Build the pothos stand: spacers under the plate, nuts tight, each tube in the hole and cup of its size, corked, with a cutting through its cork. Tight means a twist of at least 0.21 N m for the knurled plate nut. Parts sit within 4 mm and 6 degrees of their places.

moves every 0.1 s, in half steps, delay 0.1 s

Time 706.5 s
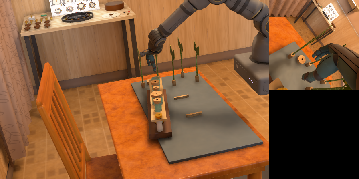C526 R502680677504600508473493596051t513507605i518572606m503571605e573590637

R491556545e474544513
R490558541
R490558539
R493554534
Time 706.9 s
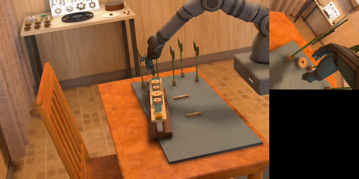C526 R501690685504600508473493596051t513507605i518572606m503571605e569598640

R493546528
R496536521
R495524515
R498514509
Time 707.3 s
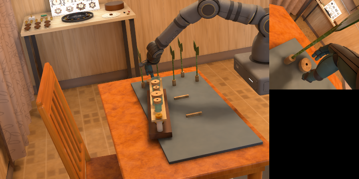C526 R499699691504600508473493596051t513507605i518572606m503571605e566605643

hold
R500500502
hold
hold
R498502502
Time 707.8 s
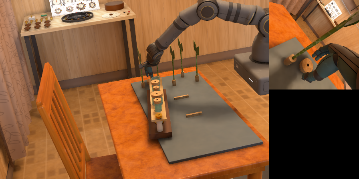C526 R499700692504600508473493596051t513507605i518572606m503571605e565607644

R499508504
R499514506
R500518508
R499520506
